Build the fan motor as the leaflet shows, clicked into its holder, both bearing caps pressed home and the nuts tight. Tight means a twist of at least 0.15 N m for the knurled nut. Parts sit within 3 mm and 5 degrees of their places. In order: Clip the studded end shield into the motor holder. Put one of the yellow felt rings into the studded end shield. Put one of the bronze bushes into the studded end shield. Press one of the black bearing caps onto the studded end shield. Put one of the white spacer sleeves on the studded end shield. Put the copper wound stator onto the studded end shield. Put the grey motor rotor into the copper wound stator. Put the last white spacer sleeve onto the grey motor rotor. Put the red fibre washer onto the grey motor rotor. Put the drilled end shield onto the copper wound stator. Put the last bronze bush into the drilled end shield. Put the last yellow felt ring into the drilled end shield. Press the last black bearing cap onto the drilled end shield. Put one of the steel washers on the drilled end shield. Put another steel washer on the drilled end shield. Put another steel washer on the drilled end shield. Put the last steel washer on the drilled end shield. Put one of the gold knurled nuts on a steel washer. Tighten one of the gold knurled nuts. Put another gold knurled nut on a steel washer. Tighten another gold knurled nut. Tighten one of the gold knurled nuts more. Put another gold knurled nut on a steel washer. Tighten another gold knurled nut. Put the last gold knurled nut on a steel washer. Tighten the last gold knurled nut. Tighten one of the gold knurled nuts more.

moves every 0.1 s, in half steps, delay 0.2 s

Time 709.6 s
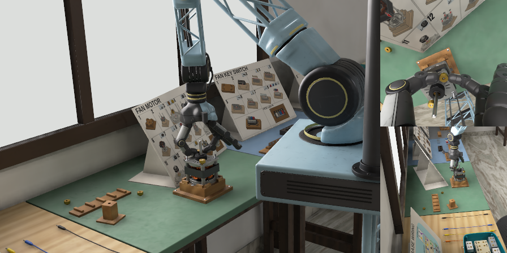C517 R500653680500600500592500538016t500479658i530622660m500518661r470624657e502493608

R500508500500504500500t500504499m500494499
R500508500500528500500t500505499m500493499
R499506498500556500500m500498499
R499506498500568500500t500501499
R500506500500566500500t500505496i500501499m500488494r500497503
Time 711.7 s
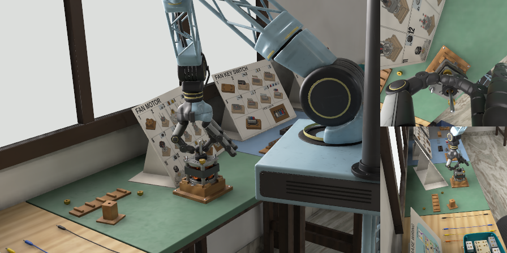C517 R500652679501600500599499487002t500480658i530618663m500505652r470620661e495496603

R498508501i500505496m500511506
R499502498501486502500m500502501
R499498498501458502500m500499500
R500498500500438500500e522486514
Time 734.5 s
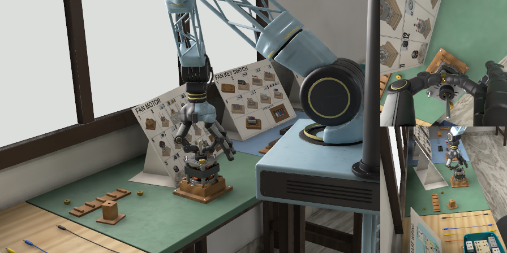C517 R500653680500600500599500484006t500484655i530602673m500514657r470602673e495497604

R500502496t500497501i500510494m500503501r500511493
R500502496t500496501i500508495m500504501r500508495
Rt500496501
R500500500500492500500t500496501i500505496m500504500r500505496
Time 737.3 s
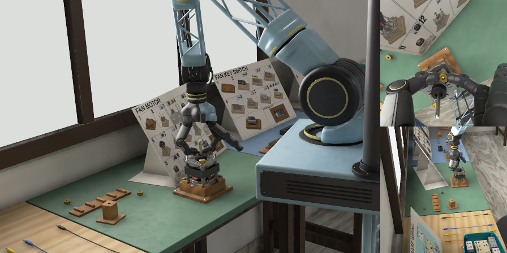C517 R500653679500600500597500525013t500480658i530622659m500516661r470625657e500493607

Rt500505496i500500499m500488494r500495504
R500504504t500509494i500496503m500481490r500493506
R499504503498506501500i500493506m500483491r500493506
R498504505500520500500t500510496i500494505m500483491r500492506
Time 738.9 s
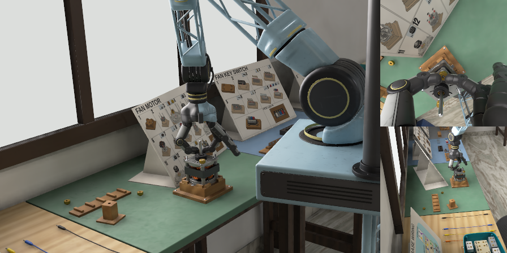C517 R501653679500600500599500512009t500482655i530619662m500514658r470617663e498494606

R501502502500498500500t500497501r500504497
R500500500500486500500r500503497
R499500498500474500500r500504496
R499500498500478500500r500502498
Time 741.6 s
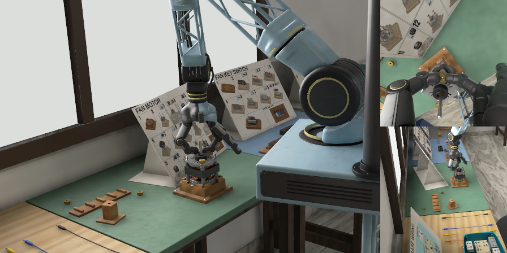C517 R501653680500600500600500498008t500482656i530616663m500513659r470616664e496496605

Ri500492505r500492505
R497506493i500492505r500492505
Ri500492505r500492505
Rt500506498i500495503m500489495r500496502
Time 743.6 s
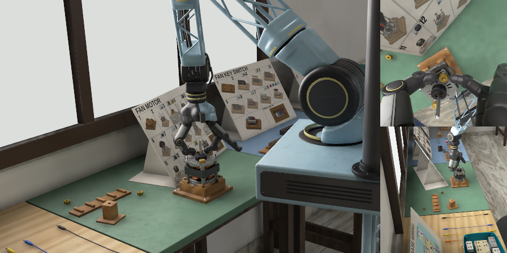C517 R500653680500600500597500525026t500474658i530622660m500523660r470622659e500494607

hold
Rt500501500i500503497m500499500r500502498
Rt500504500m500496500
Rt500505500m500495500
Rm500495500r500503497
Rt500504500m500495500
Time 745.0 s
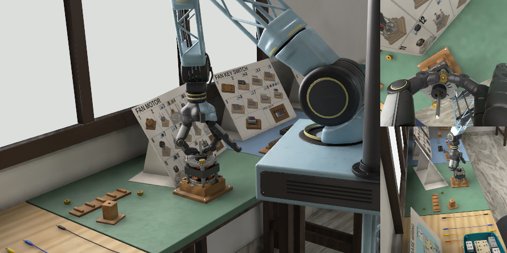C517 R500653680500600500597500525014t500481659i530621661m500518661r470621661e500493607

R500506500500528500500t500511494i500495504m500482490r500495504
R500504500500568500500i500493505m500485492r500494505
R499502498500572500500t500509496i500492506r500495503
R499504498500540500500i500492505r500497502
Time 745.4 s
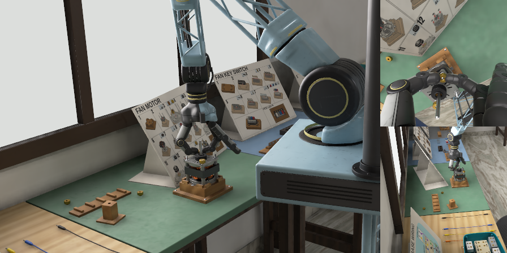C517 R501653680500600500600500510008t500481657i530617664m500513658r470614666e497495605

Ri500492505r500496502
Rr500494504
R499506494500500500500i500494504r500494504
Ri500494503r500494503
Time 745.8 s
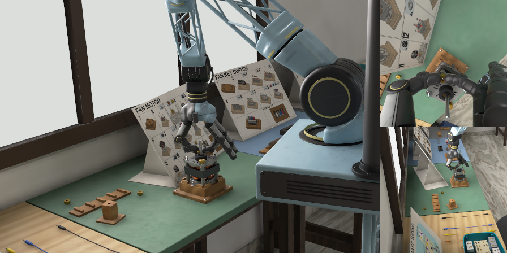C517 R501653681500600500599500484006t500483655i530606671m500512658r470608670e495497604

R498504490i500496502r500498501
Rm500487494r500498501
Rt500505498m500491496
Rt500502499i500501499m500497499r500501500
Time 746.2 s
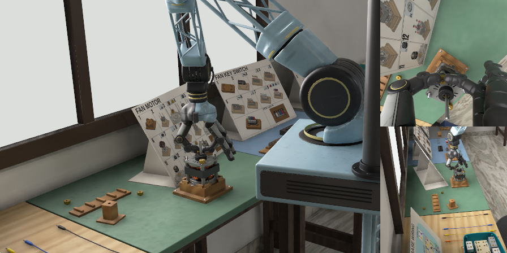C517 R501653681500600500599500483004t500483655i530600674m500511657r470602673e496496605

R498502490t500498501i500506497m500502501r500505497
Rt500497501i500508495m500503501r500507495
R499500494t500496501i500509494m500504500r500508494
Rt500497501i500507496m500503500r500507495
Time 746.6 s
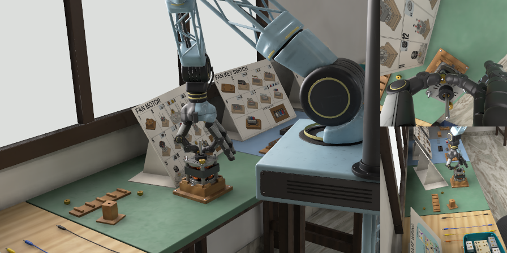C517 R501653680500600500599500483010t500481656i530604672m500515659r470605672e495496604

R499504498500496500500t500495501i500510493m500504500r500510493
R500502500500476500500i500510492m500505501r500510492e504498505
R500500500500456500500t500497501i500505496r500509493
R500498500500446500500i500506495r500507495
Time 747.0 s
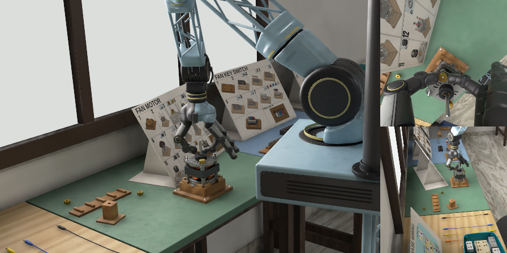C517 R500653680500600500599500487020t500476656i530615665m500520659r470615664e496496604

R500498500500448500500
R498500501500468500500i500505496m500501500r500502498
Ri500508493
Rr500503497
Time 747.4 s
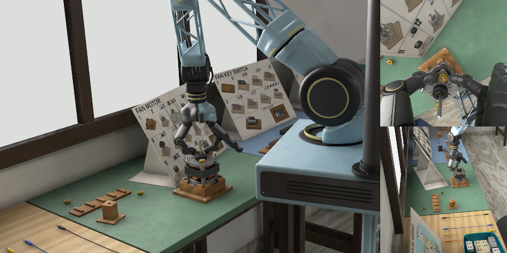C517 R501653680500600500597500524025t500474657i530618663m500523660r470623658e500494607

Ri500504496
hold
Ri500502498
Ri500503497
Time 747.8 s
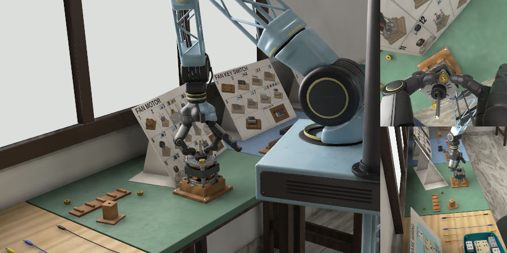C517 R500653680500600500597500525026t500474657i530623659m500523660r470622659e500494607

Ri500505496
hold
Ri500502498
R500496500m500501500
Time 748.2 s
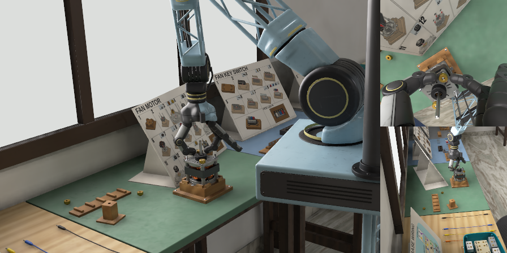C517 R500653680500600500597500525026t500474657i530625657m500523660r470622659e500494607

R500480500
R501462497
R499446492498496501500
R495438489498490501500
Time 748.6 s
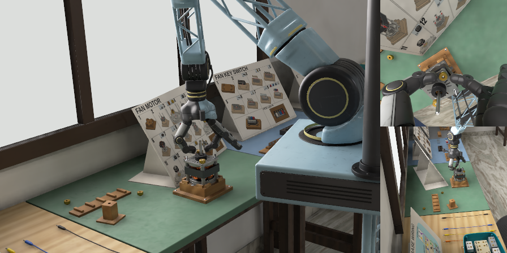C517 R500649680500600500597500525027t500474657i530625657m500524660r470622659e501491605

R494450487500478500500
R495468485500468500500
R494480483500464500500
R494482481500464500500
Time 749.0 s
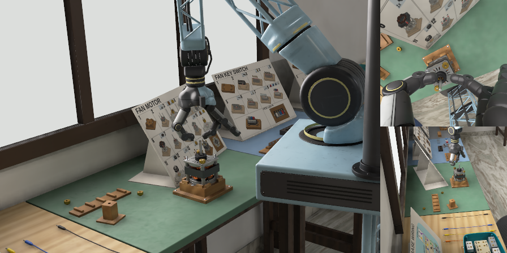C517 R499639677500600500592500539027t500474657i530625657m500524660r470622659e506484599

R491480480500462500500
R491480480499462498500
R491482480499464498500
R490484478498464501500
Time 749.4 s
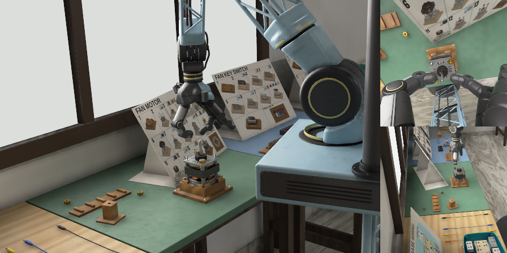C517 R498634673500600500577500563027t500474657i530625657m500524660r470622659e511479596

R491486480498464501500
R492490482500464500500
R489492485500464500500
R492494488500464500500
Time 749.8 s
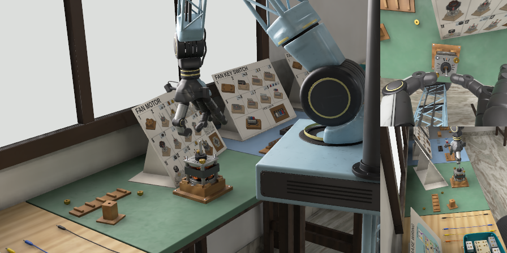C517 R495632668500600500557500582027t500474657i530625657m500524660r470622659e515476594

R493496490500464500500
R491496491500464500500
R491496491500464500500
R494498492500464500500
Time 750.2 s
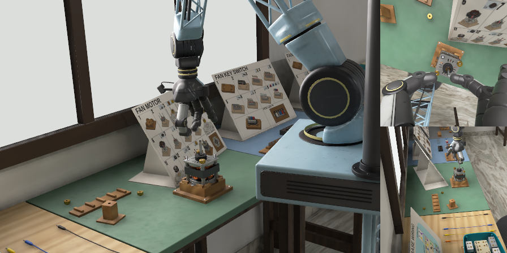C517 R493631666500600500532500595027t500474657i530625657m500524660r470622659e519474594

R493500490498464501500
R491500489498464501500
R491498489500464500500
R493498490500462500500
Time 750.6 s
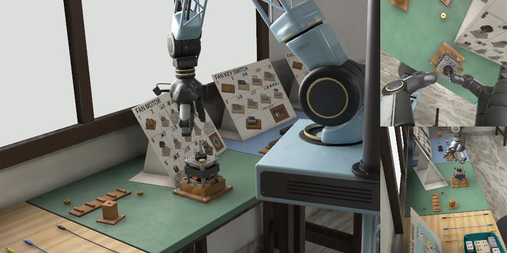C517 R492630664500600500505500600027t500474657i530625657m500524660r470622659e521473595

R493500490500464500500
R491500491500464500500
R490500492500464500500
R491500491500464500500
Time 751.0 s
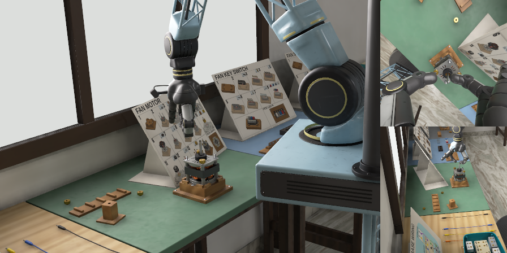C517 R490630662500600500477500597027t500474657i530625657m500524660r470622659e523472596

R491500491500464500500
R491500491500464500500
R490500492500464500500
R490500492500464500500e501500502
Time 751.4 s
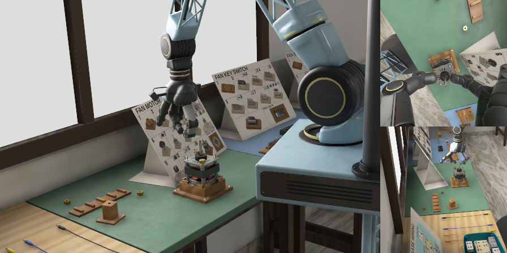C517 R488630660500600500452500587027t500474657i530625657m500524660r470622659e525471597

R488500492500464500500
R488502492500464500500
R489502494500464500500
R489502494500464500500
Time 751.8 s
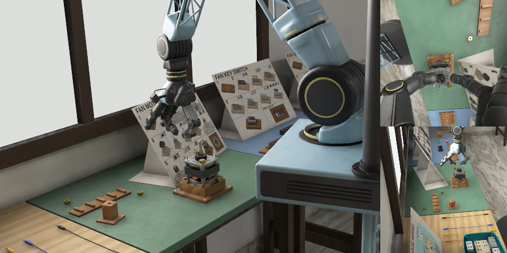C517 R485630658500600500429500571027t500474657i530625657m500524660r470622659e526471597

R487502495500464500500
R486502493498462501500
R487502495500462500500
R487502495500464500500
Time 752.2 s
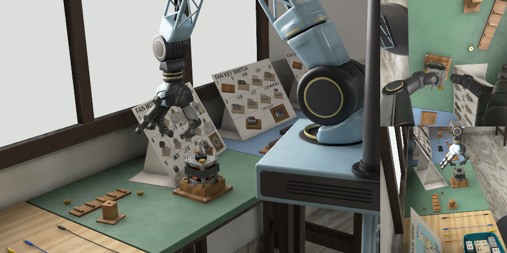C517 R482631657500600500412500548027t500474657i530625657m500524660r470622659e527471600

R487502495500464500500
R488504497500464500500
R487504495500464500500
R487504495500464500500
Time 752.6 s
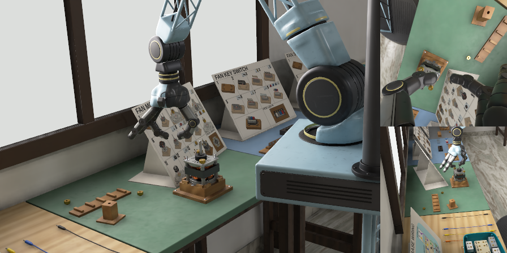C517 R480632656501600500402500522027t500474657i530625657m500524660r470622659e527472601

R489504494500464500500
R487504495498464501500
R487504495500464500500
R487504495500464500500
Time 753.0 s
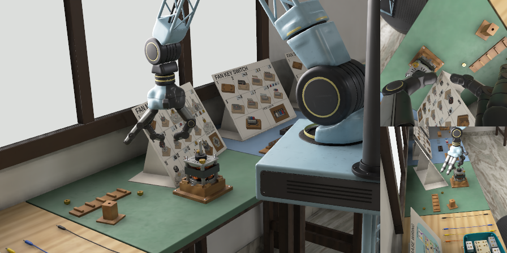C517 R477632654500600500400500495027t500474657i530625657m500524660r470622659e528473604

R488504497500464500500
R487504500500464500500
R486506498500464500500
R483508497499464503500
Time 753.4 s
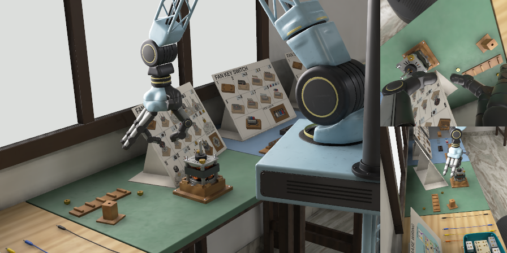C517 R474633654501600500405501467027t500474657i530625657m500524660r470622659e528474606

R481512498499464503500
R478516501500464500500
R476518500500464500500
R476516500500464500500
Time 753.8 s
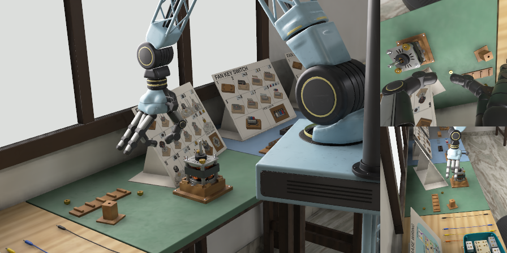C517 R470636653500600500418500443027t500474657i530625657m500524660r470622659e527476610

R481516502500464500500
R478518501500464500500
R477518502501464502500
R479518503501466502500
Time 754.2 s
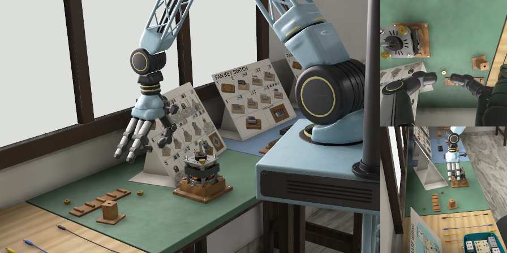C517 R465640654500600500437500423027t500474657i530625657m500524660r470622659e525480615

R489510500500478500500
hold
hold
hold
